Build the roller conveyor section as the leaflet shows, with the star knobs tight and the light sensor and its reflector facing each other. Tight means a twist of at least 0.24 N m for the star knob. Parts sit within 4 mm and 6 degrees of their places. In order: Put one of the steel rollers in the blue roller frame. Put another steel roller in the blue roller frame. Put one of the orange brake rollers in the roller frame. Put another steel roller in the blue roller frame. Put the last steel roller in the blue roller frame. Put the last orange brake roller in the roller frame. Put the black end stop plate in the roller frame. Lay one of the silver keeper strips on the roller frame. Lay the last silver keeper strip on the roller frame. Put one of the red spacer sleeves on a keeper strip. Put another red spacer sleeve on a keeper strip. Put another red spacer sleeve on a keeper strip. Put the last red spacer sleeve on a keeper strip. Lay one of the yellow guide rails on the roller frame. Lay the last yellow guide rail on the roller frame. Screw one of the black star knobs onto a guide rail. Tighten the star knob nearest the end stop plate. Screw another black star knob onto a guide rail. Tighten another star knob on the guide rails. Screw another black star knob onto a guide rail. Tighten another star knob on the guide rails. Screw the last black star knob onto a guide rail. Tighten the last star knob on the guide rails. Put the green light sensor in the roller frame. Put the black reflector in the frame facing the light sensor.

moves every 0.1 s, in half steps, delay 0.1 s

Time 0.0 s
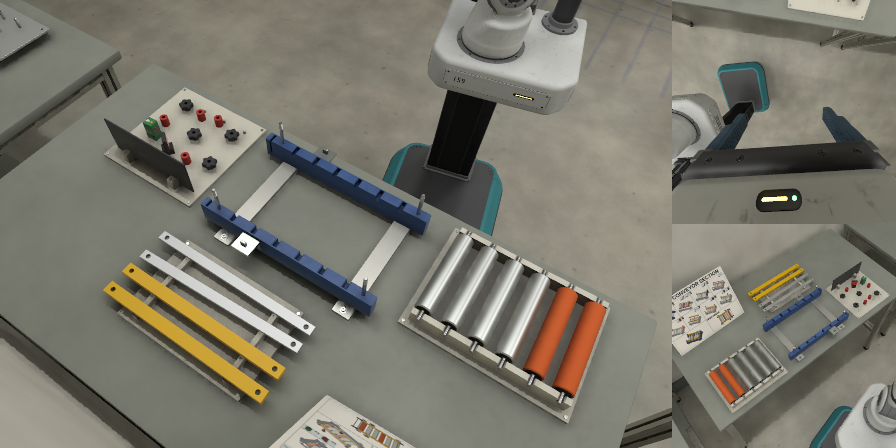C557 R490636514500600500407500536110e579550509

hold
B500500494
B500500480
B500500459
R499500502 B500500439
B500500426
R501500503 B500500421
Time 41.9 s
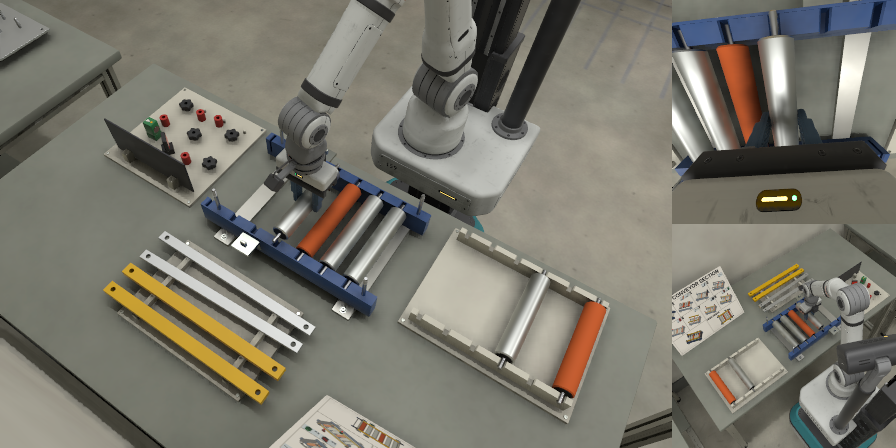C557 R490709398500600500417500555037e542588443

hold
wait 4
R499500502
R499504502
R501508503498500499500
R502510501
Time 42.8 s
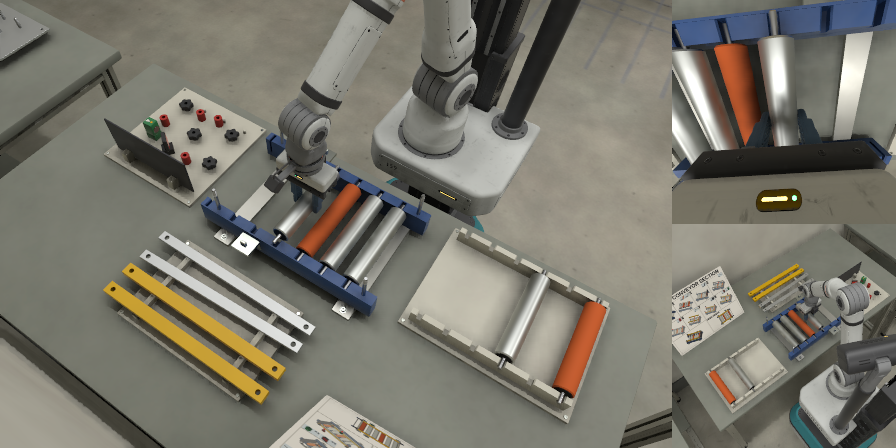C557 R490711398500600500417500555037e541588443

R502510501
R500510500
R500508500
R500508500
R500510500
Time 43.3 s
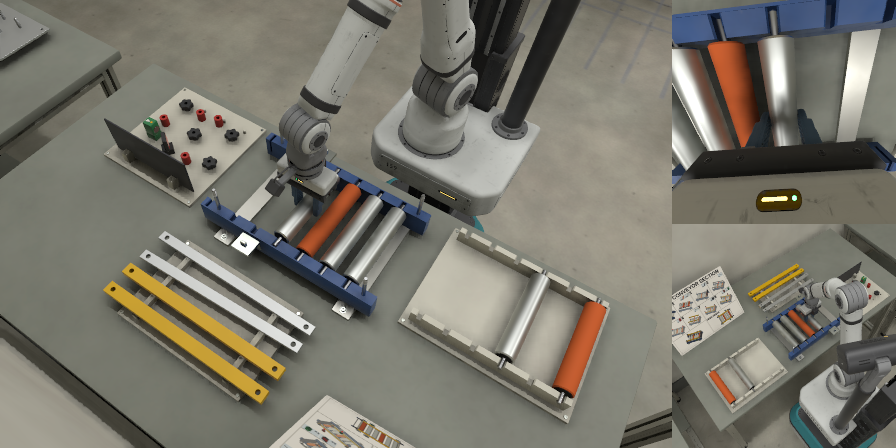C557 R490714398500600500417500555037e540588442

R500510500
R500506500
hold
hold
R500498500
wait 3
R500500500500500500510
R500500500500500500508
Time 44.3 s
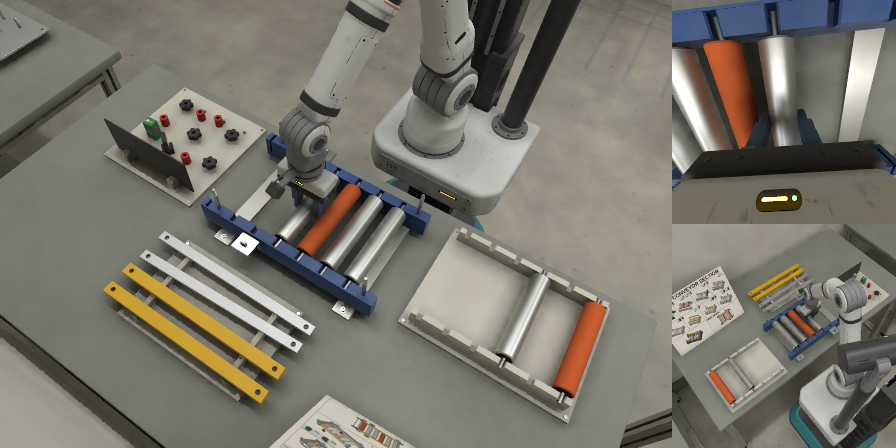C557 R490715398500600500417500555037e539589441

hold
hold
R500498500
R500480500
R502458501
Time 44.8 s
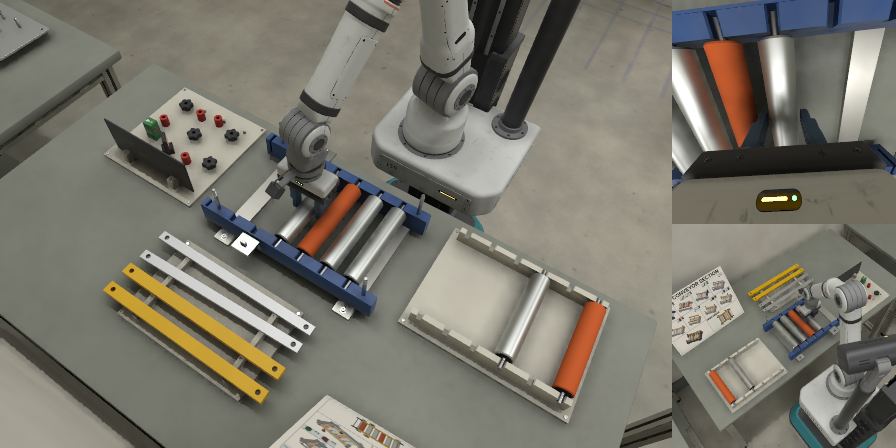C557 R490715398500600500417500555045e539589441

R509430497
R523414489
R554426469
R583454452
R604486440
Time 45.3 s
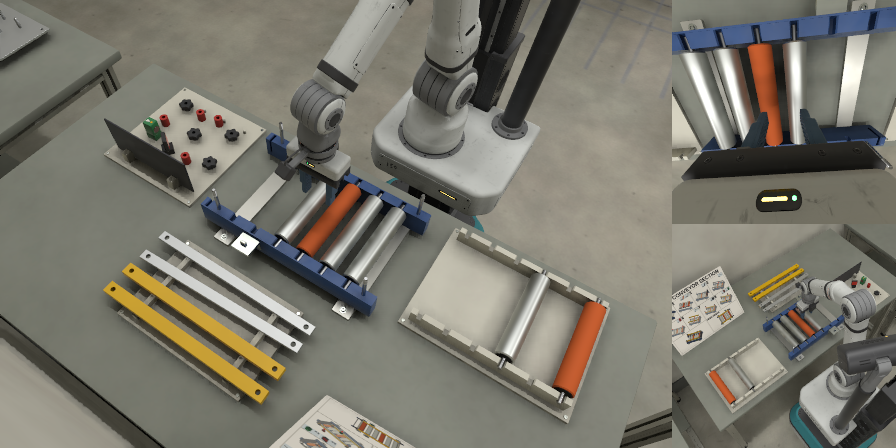C557 R498697394500600500417500555045e550585449

R610508435
R614518434
R615520433
R615520433
R615520433
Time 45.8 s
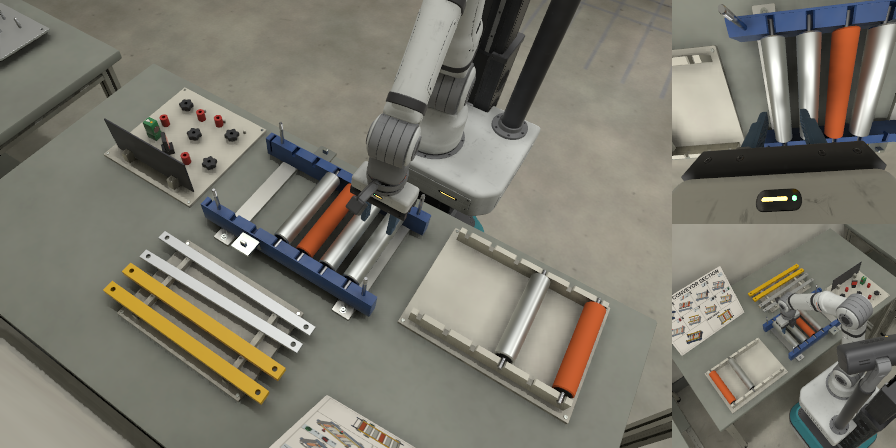C557 R528699377499600500417499555045e557585447

R615520433
R617520433
R615520433
R615520433
R615516433
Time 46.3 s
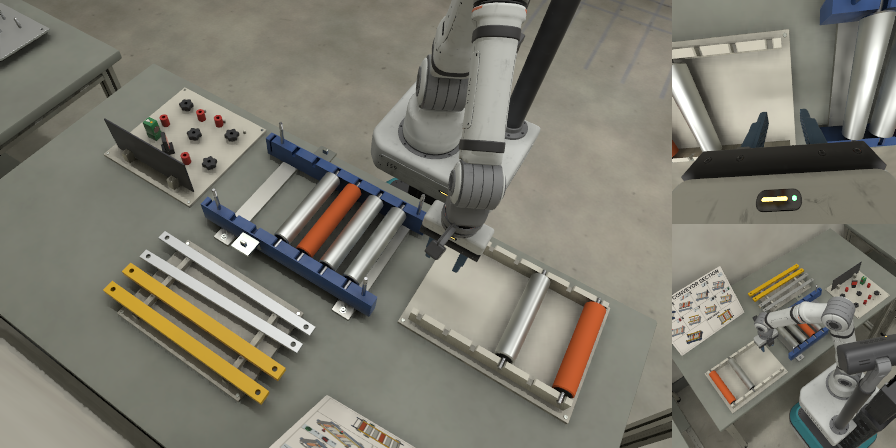C557 R561704358499600500417499555045e564588432

R614510434
R611506438
R602504441
R583504452
R562502464
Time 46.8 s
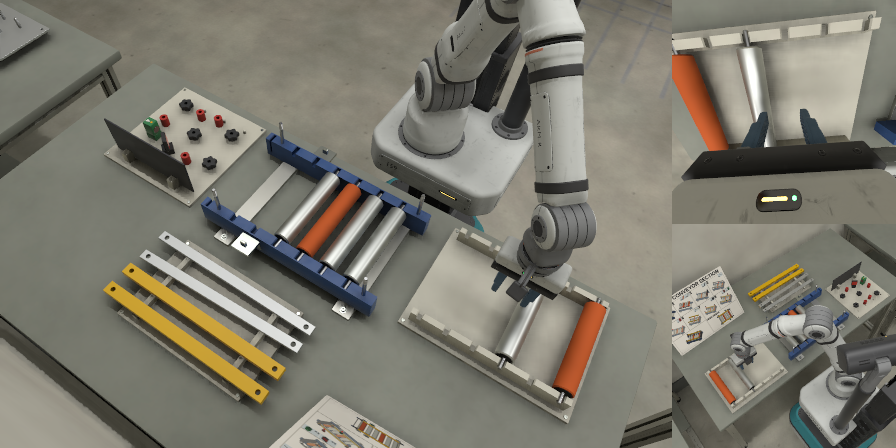C557 R588706343499600500417499555045e573594418

R537502476
R519500487
hold
hold
hold
hold
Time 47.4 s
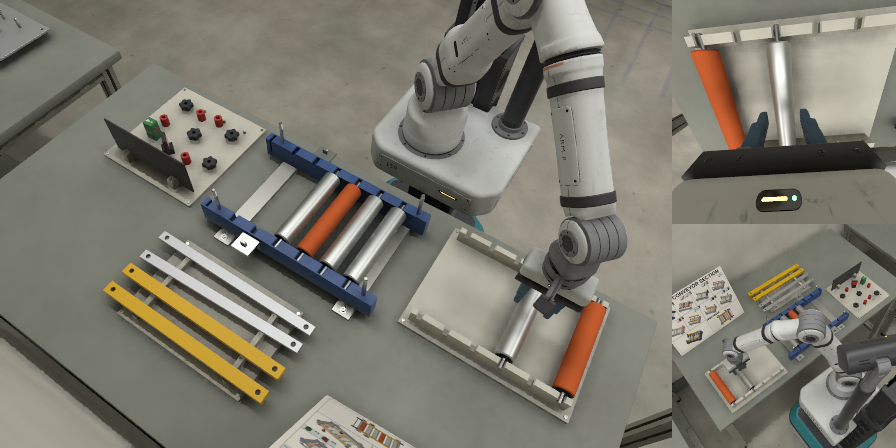C557 R594706340500600500417500555045e576595416

R500500500
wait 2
R501520498
R501540498502498501500
R501552498
R500552500
R499542502
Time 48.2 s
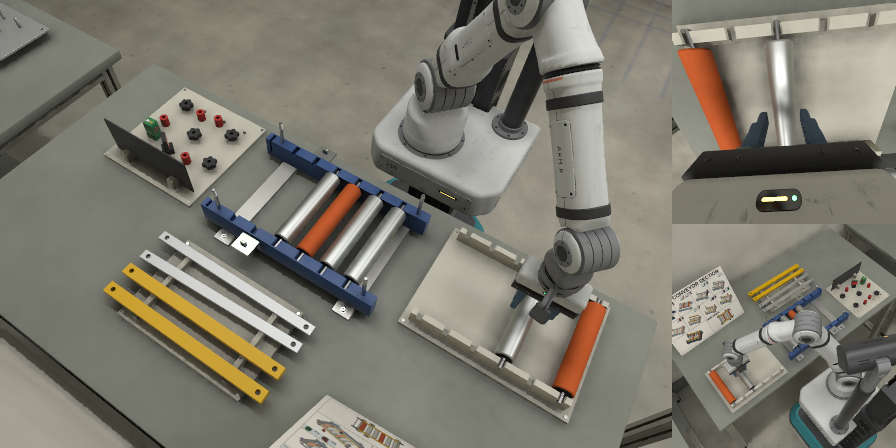C557 R594713339500600501416499554045e577598412

R500530500
R500514500
hold
hold
hold
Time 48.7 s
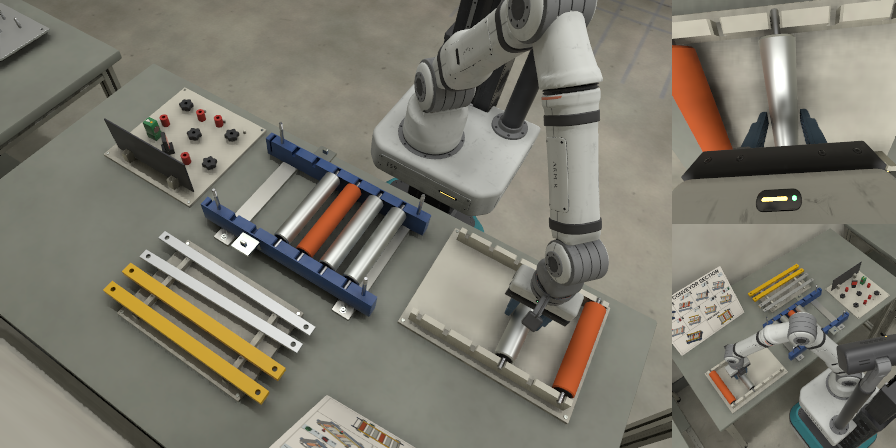C557 R594719339500600501416499554045e577600408

hold
R500500500500500500482
hold
hold
hold
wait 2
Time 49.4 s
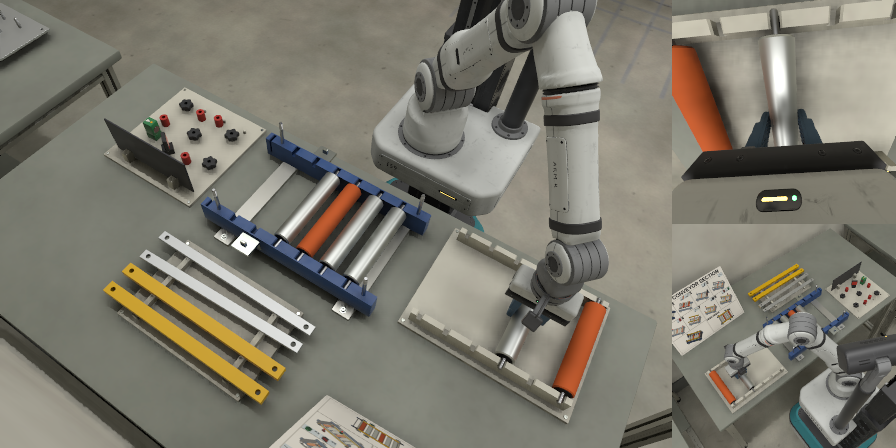C557 R594719339500600501416499554037e577600408

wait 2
R500476500
R497450501
R489426507
R476418515
R445428532
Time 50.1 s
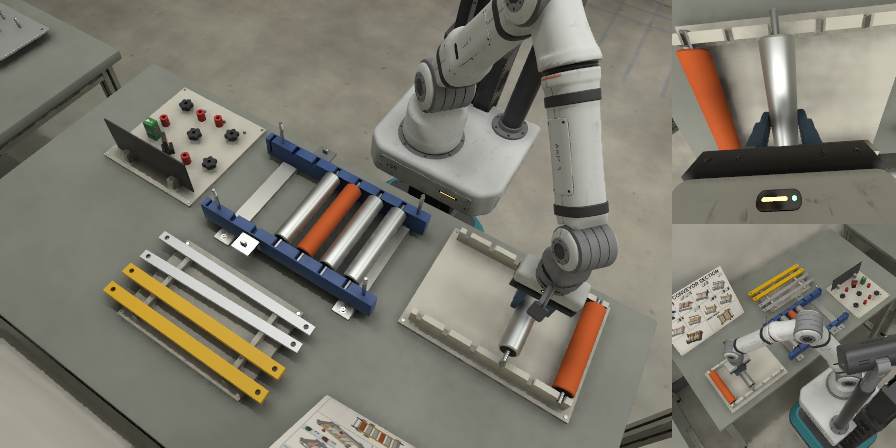C557 R592709340500600500416499554037e576597413

R415444552
R395452562
R390452567
R387454568
R387454568
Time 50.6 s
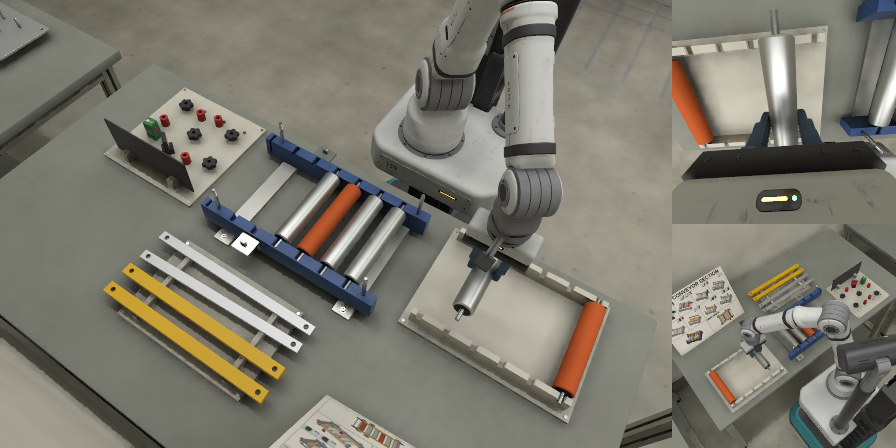C557 R565693356500600500416500554037e565587436

R387454568
R387454568499500502500
R385466567
R385482567
R386506566
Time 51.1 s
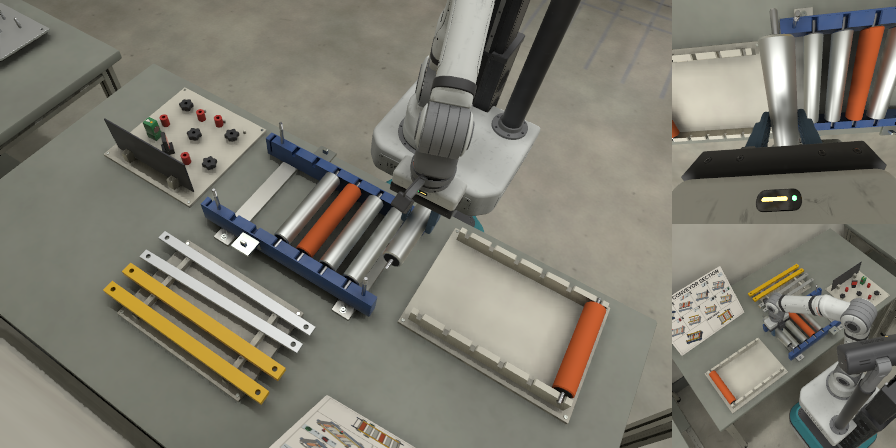C557 R534684373500600499416501554037e561584453

R387526568
R385534567
R385536567
R385536567
R388536566
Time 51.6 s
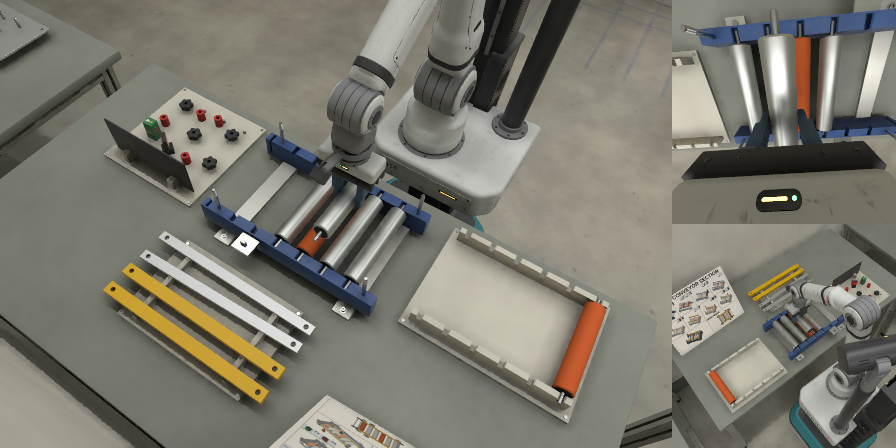C557 R504692391500600499416501554037e555584452

R391536563
R398536559
R417536548
R440536535
R466536520
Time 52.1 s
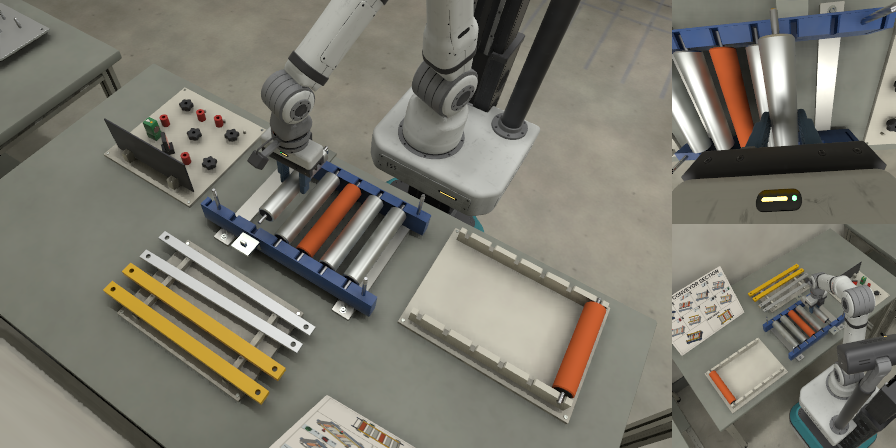C557 R481702404500600500416500554037e542587447

R482534509
R492530504
R497524501
R500512500
hold
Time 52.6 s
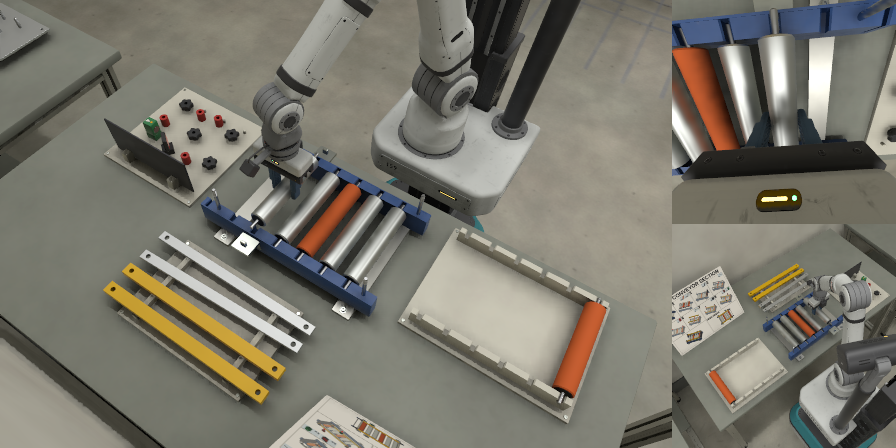C557 R479709406500600500416500554037e537589444

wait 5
R500500500
R500506500
R502508501501500498500
R500508500
R500508500
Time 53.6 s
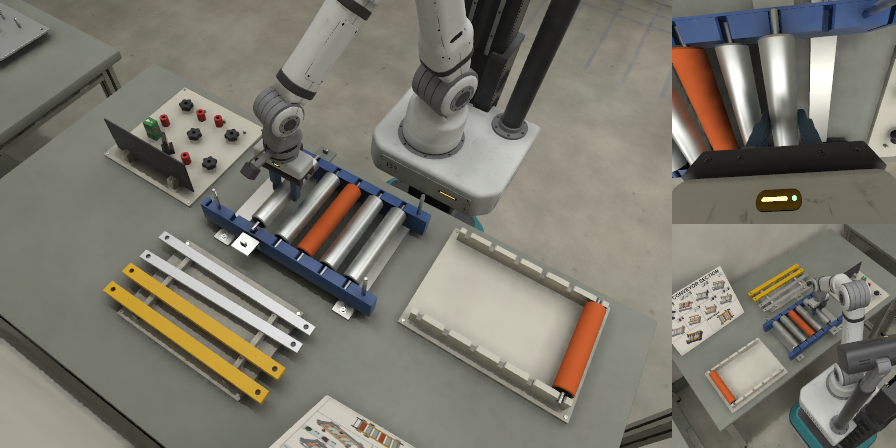C557 R479711406500600500416500554037e536589444

R500510500
R500510500
R500510500
R500510500
R502508501
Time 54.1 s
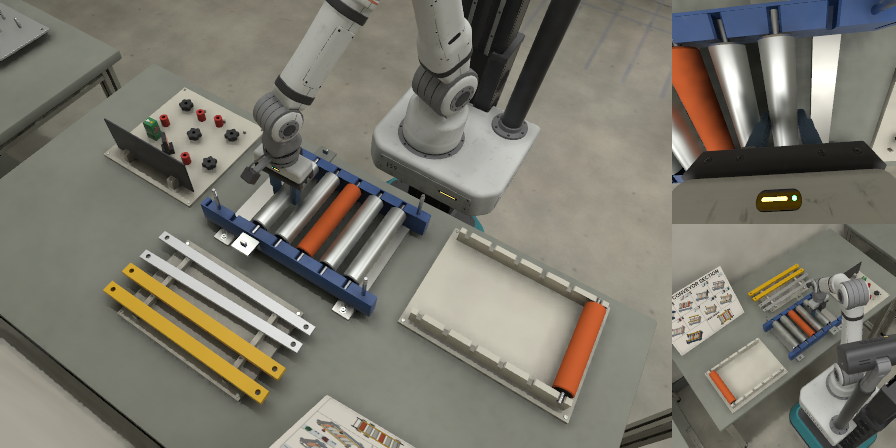C557 R479714405501600500416500554037e534590443

R502506501
hold
hold
R500498500
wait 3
R500500500500500500510
R500500500500500500508
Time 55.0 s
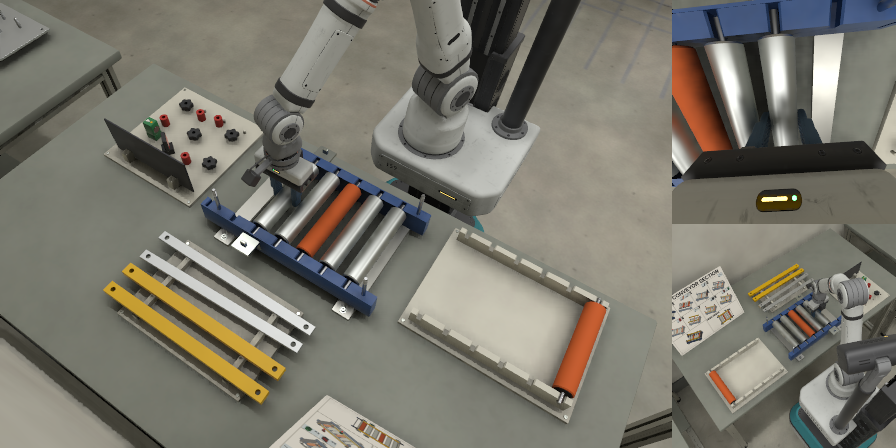C557 R479715405500600500416500554037e533590442

hold
hold
R500494500
R500474500
R504448499
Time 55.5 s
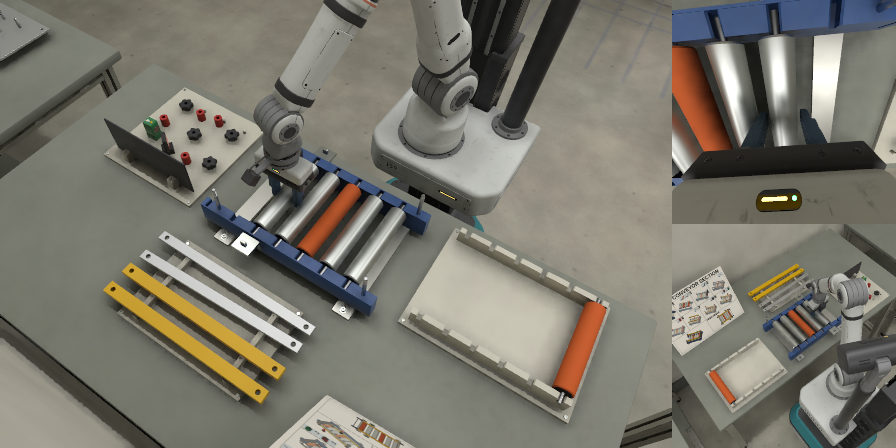C557 R479713405501600500416500554045e535590443

R513420494
R531412483
R562430464
R589460447
R603490437
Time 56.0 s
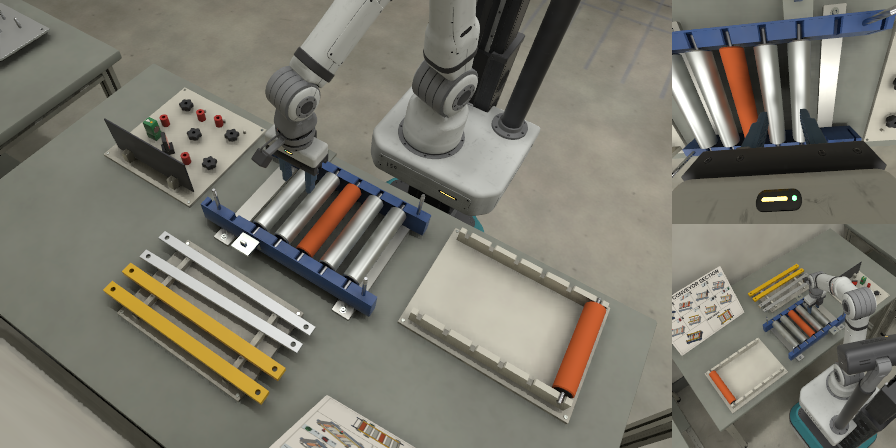C557 R491695398500600500416500554045e549585450

R610510433
R613518432
R613518432
R613518432
R613518432
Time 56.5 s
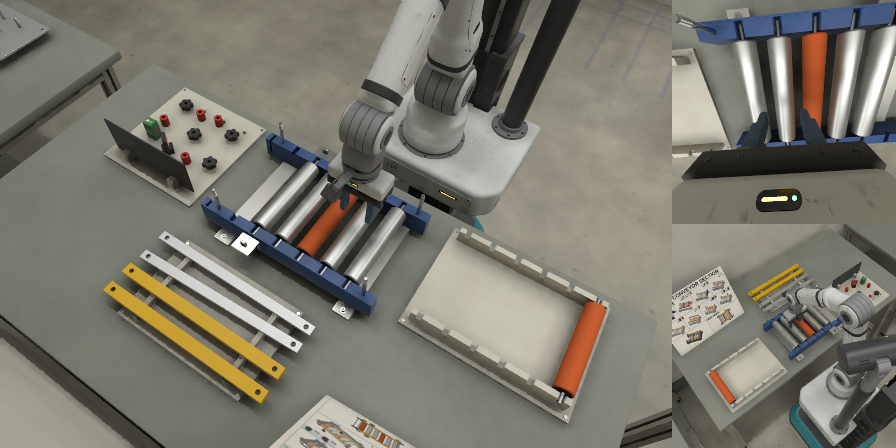C557 R520699381500600501416499554045e556585447

R613518432
R614516430498502499500
R614518430
R613518432
R611518431
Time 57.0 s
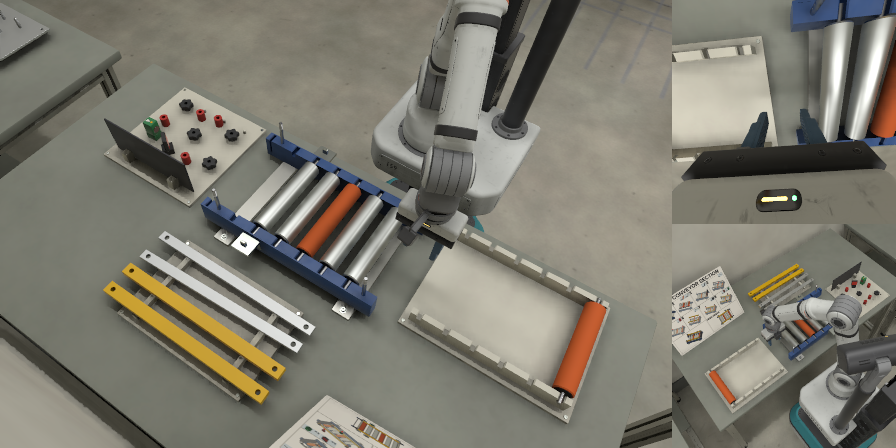C557 R550703363499600500417499555045e561587436

R614516430
R614512430
R613508432
R613506432
R614504430
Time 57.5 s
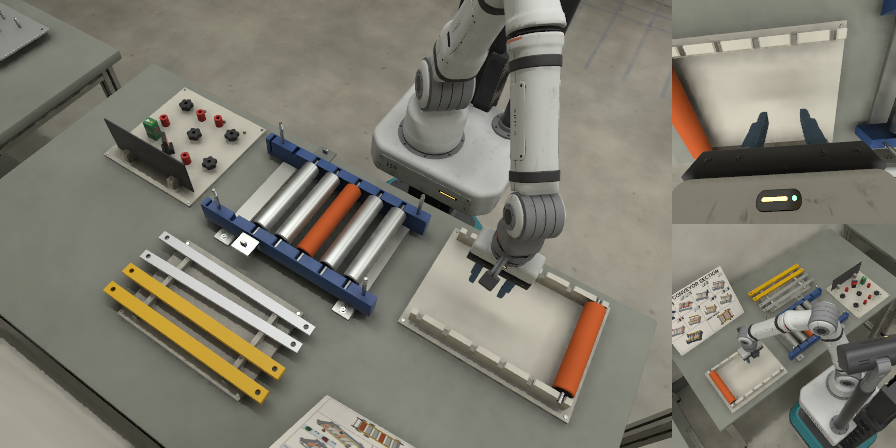C557 R580705346499600500417499555045e570592421

R614502430
R611502431
R605502436
R595502441
R576502454
